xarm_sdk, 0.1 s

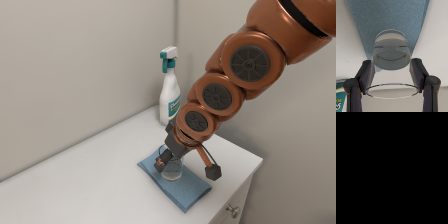R 453 382 921, 33 29 -90, -65 76 0, 60. Camera 42 389 1326, 84 0 -54, -1 -100 -1
arm.set_servo_cartesian([452.8, 382.3, 921.1, -180.0, 26.1, -139.2])
arm.set_gripper_position(532)

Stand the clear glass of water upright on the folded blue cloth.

arm.set_servo_cartesian([452.7, 382.4, 920.5, -179.9, 26.1, -139.2])
arm.set_gripper_position(449)
